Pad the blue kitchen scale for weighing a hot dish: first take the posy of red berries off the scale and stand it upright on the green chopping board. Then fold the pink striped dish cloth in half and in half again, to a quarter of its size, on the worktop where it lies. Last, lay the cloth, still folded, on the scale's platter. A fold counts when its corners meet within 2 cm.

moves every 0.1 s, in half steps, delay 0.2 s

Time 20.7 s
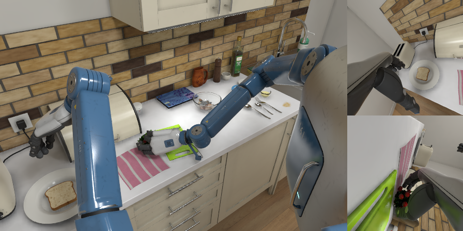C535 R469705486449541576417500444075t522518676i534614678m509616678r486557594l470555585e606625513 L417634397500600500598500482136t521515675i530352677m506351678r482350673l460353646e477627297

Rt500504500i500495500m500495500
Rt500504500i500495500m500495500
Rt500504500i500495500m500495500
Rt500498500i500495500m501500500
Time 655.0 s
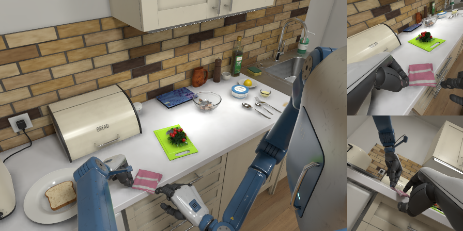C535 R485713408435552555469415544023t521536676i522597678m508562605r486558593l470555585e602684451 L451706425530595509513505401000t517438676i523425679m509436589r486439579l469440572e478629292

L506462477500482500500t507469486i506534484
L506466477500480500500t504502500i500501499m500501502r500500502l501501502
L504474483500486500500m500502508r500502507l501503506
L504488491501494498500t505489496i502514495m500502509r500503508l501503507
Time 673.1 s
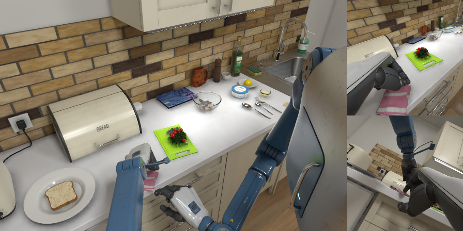C535 R484713407435552555469416544023t521536676i522597678m508562605r486558593l470555585e602685449 L476702442530591530530520407000t510432674i526437675m509435590r486439579l468441572e479633288

L449496482490472476500i499489504m500503509r500503508l502503508
L449496482489472478500t510508502m500502511r500503509l501502508
L460496484493478483500t509507502i500491503m500501509r500502507l500501506
L469496488494484488500t509505502i501492503r500501505l500500504
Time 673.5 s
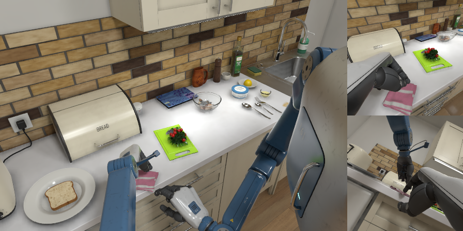C535 R484713407435552555469416544023t521536676i522597678m508562605r486558593l470555585e602685449 L468700439538588530547509412000t510434674i525435676m509437594r486441584l470443576e479631287

Lt509504502i501493503m500500501r500500502l501500501
L497496498498496499500t508504501m500500499r500499499l501500499
Lt507507502i500490503m500500498
Lt506507502i500491503m499500500r499500500l500500501
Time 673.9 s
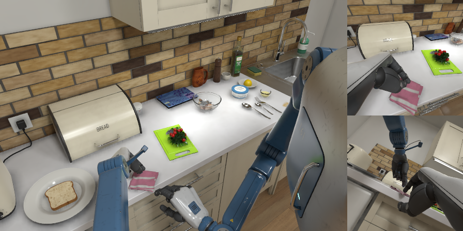C535 R484713407435552555469416544023t521536676i522597678m508562605r486558593l470555585e602685449 L462700437543585531558500418000t511434673i527435676m509438603r486443592l470444583e478631287

Lt506505502i501491503m500500501r500500501l500500501
Li501491503m500500501r500500499l501500500
Li501491503m500500499l501500499
L502500497t505504501m500500497r500500497l500500497e498496506
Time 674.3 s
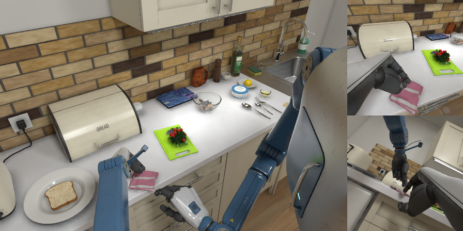C535 R484713407435552555469416544023t521536676i522597678m508562605r486558593l470555585e602685449 L462700437543585531558500419000t511436672i528436676m509438602r486442591l470444583e478631287

L507512497i501497501m500500496r500499497l500499497
L510524500m500500497r500499497
L514532500m500500498l500499499
L512526501t502488496i502512496l500500499
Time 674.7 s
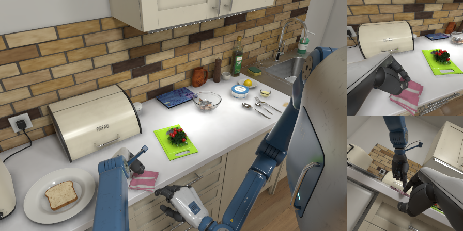C535 R484713407435552555469416544023t521536676i522597678m508562605r486558593l470555585e602685449 L462701437543585531558500419000t515439673i529427679m509438600r486442588l470444580e478630287

L508520499t503477491i501525489m500499497r499499498l500500498
L504516498t503478491i500524489m500500496r499499496l501499497
L502514497t505488496i505513495m500500496l501499497
L501510498t509484496i506511495m500500496r500499496l501499497
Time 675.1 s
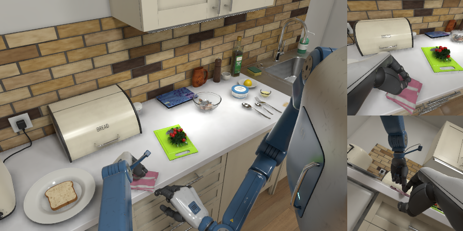C535 R484713407435552555469416544023t521536676i522597678m508562605r486558593l470555585e602685449 L464706438543585531558500419000t513435672i527431677m509438597r486441586l469443578e480633288

L500506503t510478493i506518491m500500496r500499496l500499497
L497500508t508481493i500513493m500499496l500499497
L495498511i500513493m500499497r500498498
L491502509t511482493i505517491
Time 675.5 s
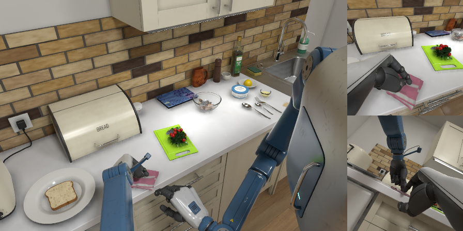C535 R484713407435552555469416544023t521536676i522597678m508562605r486558593l470555585e602685449 L463709438543585531558500419000t515426670i531442673m509437592r486440581l469441574e481635289

Lt512481493i505517491
hold
Li504517491
Lt513481493
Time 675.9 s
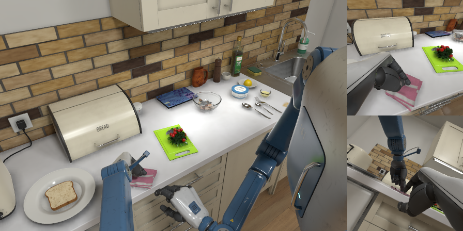C535 R484713407435552555469416544023t521536676i522597678m508562605r486558593l470555585e602685449 L462709440543585531558500418000t511426670i526441673m509435591r486439579l469441572e481635292

hold
Lt513480493
hold
hold
L502504497
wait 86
R510496490 L505504493
R515494482e511506484 L508504489
R514496483e511506484 L510504485
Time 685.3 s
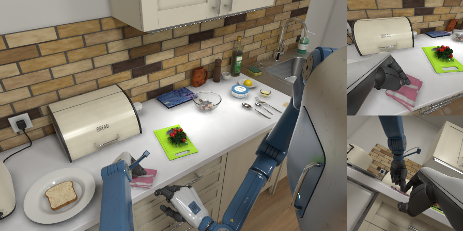C535 R484713407435552555469416544023t521536676i522597678m508562605r486558593l470555585e602685449 L462708440542585531558501419000t510426671i526441673m509434591r486439579l469441572e481634292

L511504484
L513504482t514480492
L515504479
L516504477e497498483
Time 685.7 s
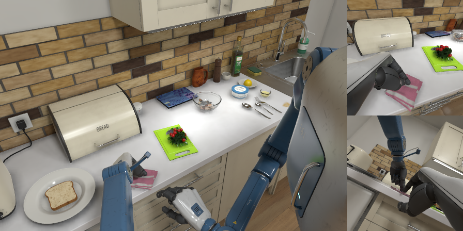C535 R486713404435552555469416544023t521536676i522597678m508562605r486558593l470555585e604686447 L463708438542585531558501419000t510426671i526441673m509434591r486439579l469441572e481635290

L516504477
L515504479
L514504480
L512504486
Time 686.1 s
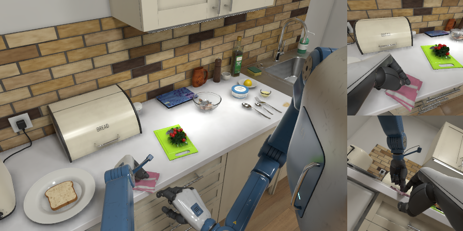C535 R486713405435552555469416544023t521536676i522597678m508562605r486558593l470555585e604686447 L465708435542585531558501419000t510426671i526441673m509434591r486439579l469441572e480634285

hold
hold
R501498498
hold
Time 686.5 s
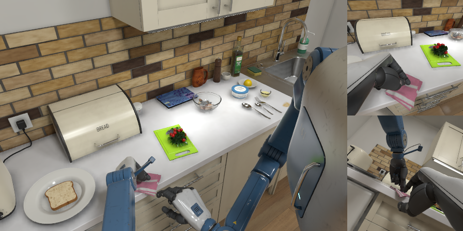C535 R486713404435552555469416544023t521536676i522597678m508562605r486558593l470555585e604686447 L467708433542585531558501419000t510426671i526441673m509434591r486439579l469441572e481634283

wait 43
R491502509507500505500
R481508521513500509500
R473510528518500513500
R472508529516500511500
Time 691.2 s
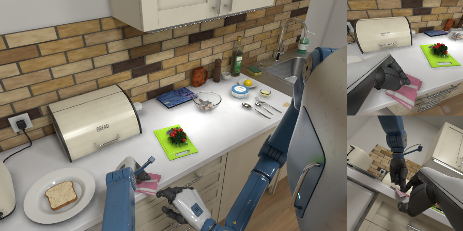C535 R486713405434551555470415543023t521536676i522597678m508562605r486558593l470555585e604686447 L467708433542585531558501418000t510426671i526441673m509434591r486439579l469441572e480634283

R475504529510500507500
R479500529505500503500
R482496529503498502500
R482498529
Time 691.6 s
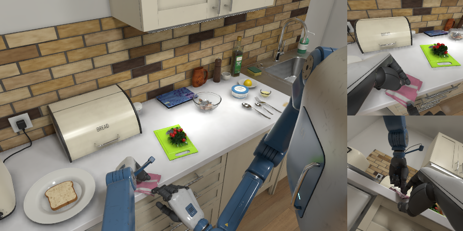C535 R480714411431540560477409533023t521536676i522597678m508562605r486558593l470555585e599685448 L467708433542585531558501419000t510426671i526441673m509434591r486439579l469441572e480634283

R480498528502500501500
R483496525502500501500
R490496515502500501500
hold
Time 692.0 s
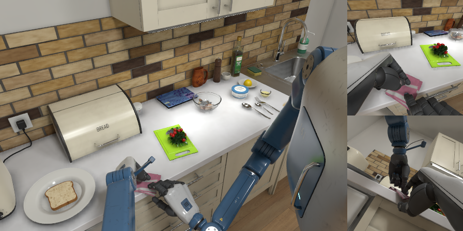C535 R476714417430538561477408532023t521536676i522597678m508562605r486558593l470555585e598684451 L467708433542585531558501419000t510426671i526441673m509434591r486439579l469441572e480634283

R501498498
hold
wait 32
R500492497
R498486496
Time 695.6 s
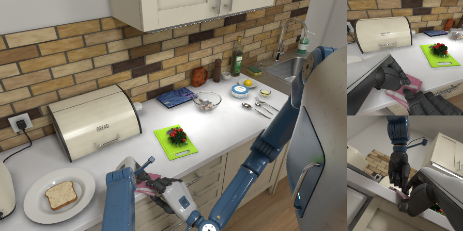C535 R474714419430537561478408531023t521536676i522597678m508562605r486558593l470555585e597683452 L467708433542585531558501419000t510426671i526441673m509434591r486439579l469441572e480634283

R499484494
R503488492
R505490489
R507490490
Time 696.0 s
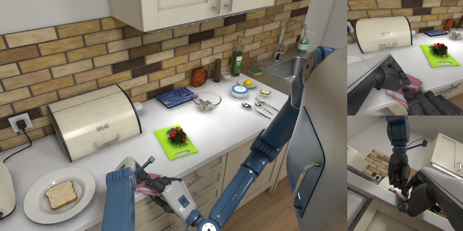C535 R474712419430537561478408531023t521536676i522597678m508562605r486558593l470555585e597683453 L467708433542585531558501419000t510426671i526441673m509434591r486439579l469441572e480634283

R507488490
R507488493
R506488492
R506490492e492498501
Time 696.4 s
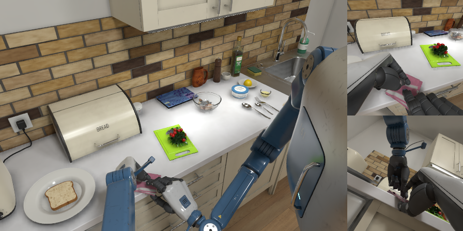C535 R475710417430537561478408531023t521536676i522597678m508562605r486558593l470555585e598683452 L467708433542585531558501419000t510426671i526441673m509434591r486439579l469441572e480634283

hold
hold
hold
hold
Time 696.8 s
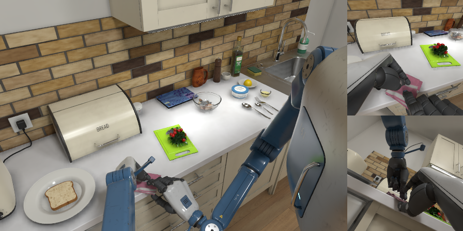C535 R476709416430537561478408531023t521536676i522597678m508562605r486558593l470555585e597683453 L467708433542585531558501419000t510426671i526441673m509434591r486439579l469441572e481634283

R503496500
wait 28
R499498502
R497498505
R494496508
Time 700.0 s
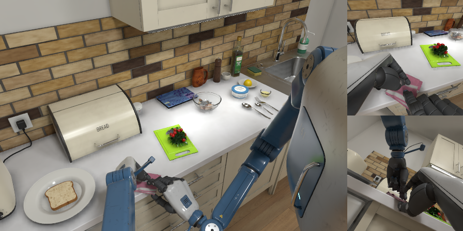C535 R476708416430537561478408531023t521536676i522597678m508562605r486558593l470555585e597683453 L467708433542585531558501419000t510426671i526441673m509434591r486439579l469441572e481634283

R496498509
R497498508
R498500506 L503502495
R498498503 L500490493
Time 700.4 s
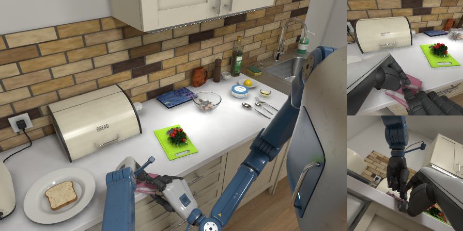C535 R475708418430537561478408531023t521536676i522597678m508562605r486558593l470555585e597682454 L467708433542585531558501419000t510426671i526441673m509434591r486439579l469441572e481634283

L497476490
L494464488
L493460485503502500500
L488462472509502504500
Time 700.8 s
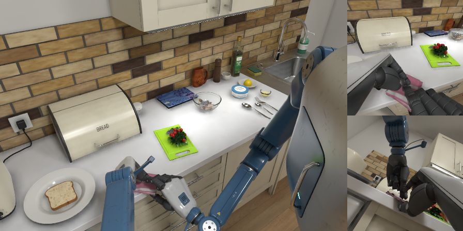C535 R474708419430537561478408531023t521536676i522597678m508562605r486558593l470555585e597682454 L467707432542585531558500419000t510426671i526441673m509434591r486439579l469441572e480634282

L484464457520502507500
L477466442526500508500t511514506i498485505m500503502r500502503l501501503e512510420
L478468438529500508500t510514506i498485504m500504507r500503507l501502507
L479470443526500508500t510512505i499488503m500503509r500503509l501503508
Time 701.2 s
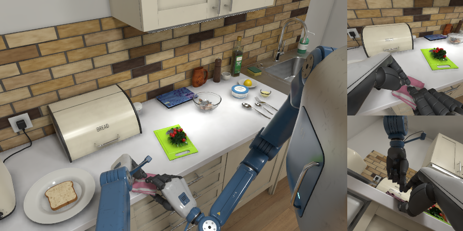C535 R474708419430537561478408531023t521536676i522597678m508562605r486558593l470555585e597682454 L464699428540584535557507418000t510426671i526441673m509434591r486439579l469441572e480632274

L483478454520502507500t510509504i500490503
L490486476512502504500t509508503i500490504r500500502
L499494492506500499500t508509504i501490505m500501502r500500499l501499499
Lt507509504m500501500r500499498
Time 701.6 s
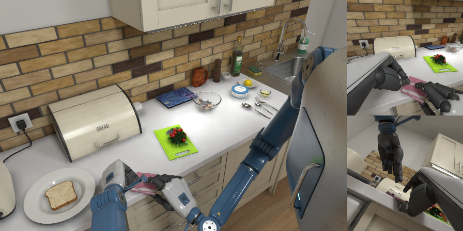C535 R474708419430537561478408531023t521536676i522597678m508562605r486558593l470555585e597682454 L459694418535580549556524421000t510429672i527439672m509437597r486442589l470444580e483634259

Ll500499498
Lt506509503i501490504l500500499
Lt505509503
Li502491504m500500501
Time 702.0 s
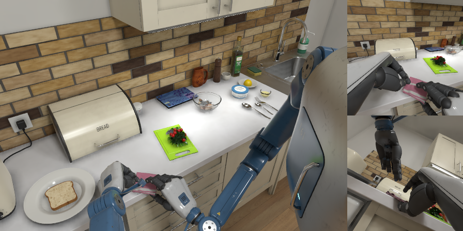C535 R474708419430537561478408531023t521536676i522597678m508562605r486558593l470555585e597682454 L458693417535578551556526421000t511429672i528438674m508438597r486441587l470443579e484635258

Lt504507502
L506496499m501500500
Li501495502r500500499
Lm500500499
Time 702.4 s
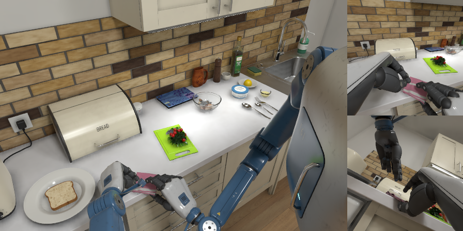C535 R474708419430537561478408531023t521536676i522597678m508562605r486558593l470555585e597682454 L458693417535578551556526421000t512433673i529434676m508438598r486441587l470443579e484635258

hold
Lt502503501
Lt508499500i501493502m500500501
L503498500t535485494i500464506m500505520r500502506l501500501
Lt559468479i506422498m497471567r498495548l501503518
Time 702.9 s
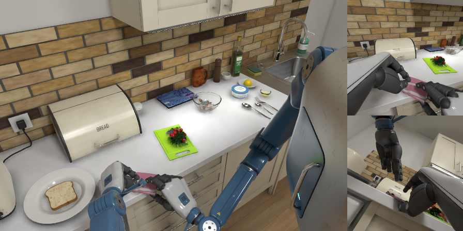C535 R474708419430537561478408531023t521536676i522597678m508562605r486558593l470555585e597682454 L459693417535578551556526421000t513437674i530430678m509438597r486441586l470443579e484635258

L503498500t558450459i513392469m496396573r492441582l492478559
Lt530442446i511410454m498353524r488363549l477421562
Lt500449452i505451463m501390481r491365496l471385517
Lt491470471i499484484r497423467l481419486
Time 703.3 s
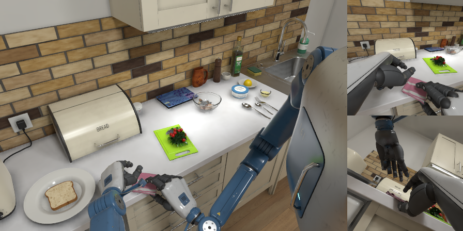C535 R474708419430537561478408531023t521536676i522597678m508562605r486558593l470555585e597682454 L459693417536578551556526421010t575404653i537345674m505400672r484431644l471445608e484635258

Lt491489491i496502502m500492493l495472484
Lt502510508i488533528m499531519r501507506
Lt498531518i484577542m499598521r503563530l503525514
Lt484550517i489611531m502634471r508625506l517583509
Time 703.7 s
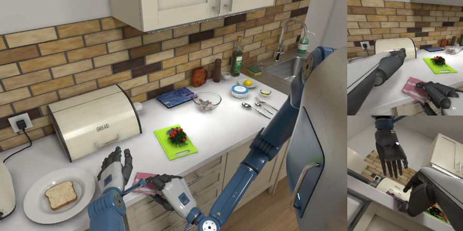C535 R474708419430537561478408531023t521536676i522597678m508562605r486558593l470555585e597682454 L459693417535578551556526421038t576354605i541298640m506291653r475296641l442335630e484635258

Lt464559503i497596507m504600433r509622448l523600472
Lt464548494i500552495m503539440r507570430l518569440
Lt475529492m501506475r503517457l512521451
Lt487513496i499497501m500500492l504502480
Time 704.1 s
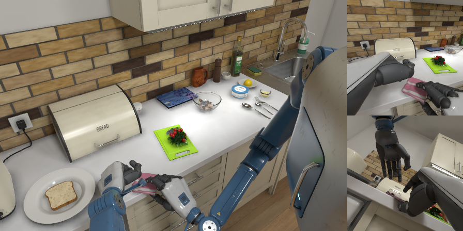C535 R474708419430537561478408531023t521536676i522597678m508562605r486558593l470555585e597682454 L459693417536579551556526421000t557405623i525414682m508432632r483427643l456424635e484635258

Lt486511497i498489504r500500492l501500495
R503498500498500503500 Lt486508496i498488503r500499494
R504498501494500508500 Lt486512498i498487502l500500499
R508500503487500515500 Li498486502
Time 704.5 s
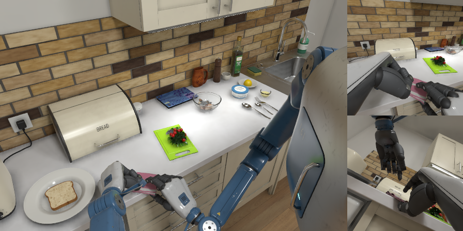C535 R474708419430537561478408531023t521536676i522597678m508562605r486558593l470555585e597682454 L459693417535578551556526421000t545427620i527443673m509438606r486444598l468445586e484635258

R508500506482500522500 Lt487510498i497484502
R508500506480500525500 L511504498t487515498
R508500506480500525500 L526516494497500498500t489513497i495473510
R509500504481500521500 L540526492495500497500t489517501i494473510
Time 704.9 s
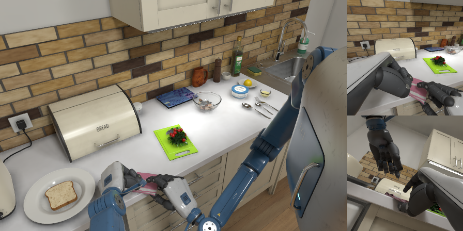C535 R475709420426535558486409538023t521536676i522597678m508562605r486558593l470555585e598683453 L459693417535578551556526421000t544423621i529455663m509438605r486443594l468445585e484635258

R508500503486500517500e507506483 L543530491493500495500t495508498i497486503
R504498501490500510500e507506483 L541530494t497504497i499498500
L532524500t498501496
L525520506t499499498i499501499
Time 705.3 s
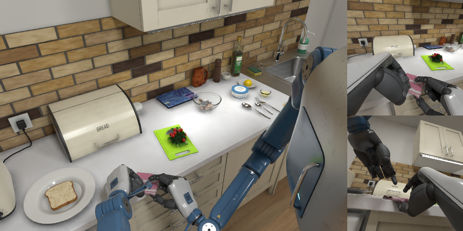C535 R476709421421531553500413550023t521536676i522597678m508562605r486558593l470555585e599684451 L465698416537579549557523421000t533439620i524427673m509438605r486443594l468445585e485637257

L519518508t499499499i499500500e501506513
L515514506t499499499i499500500e498502513
R503498500 Lt500499499e499502509
Lt500499499
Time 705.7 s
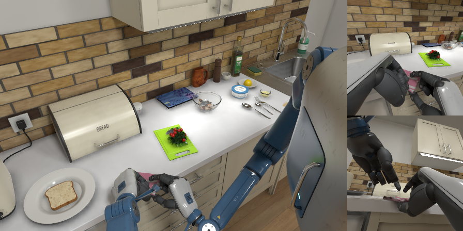C535 R476709421420530553501414552023t521536676i522597678m508562605r486558593l470555585e600684450 L470703416538579548557522420000t530439616i524427672m509438605r486443594l468445585e487640258

L503498500
L503498500
hold
Lt500499499
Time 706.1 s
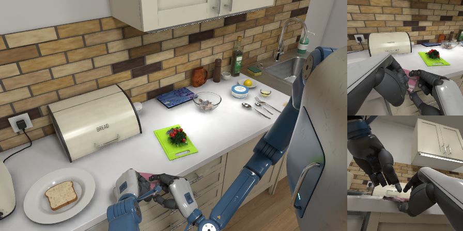C535 R476709421421530553501414551023t521536676i522597678m508562605r486558593l470555585e600684450 L471704417538579548557522420000t530438615i524427673m509438605r486443594l468445585e487640258

L507502500
L513512499
L517520500
L518522498
L513518499
L508514499
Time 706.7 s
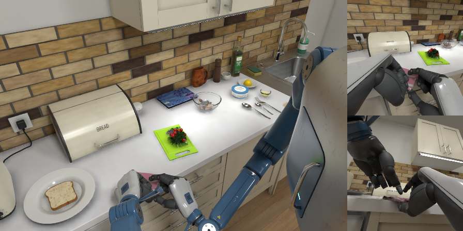C535 R476709421421530553501414551023t521536676i522597678m508562605r486558593l470555585e600684450 L472706417538579548556521420000t530437614i524427673m509438605r486443594l468445585e488642258

L503512500
L504512498
L504510498i499501501
Li500502501
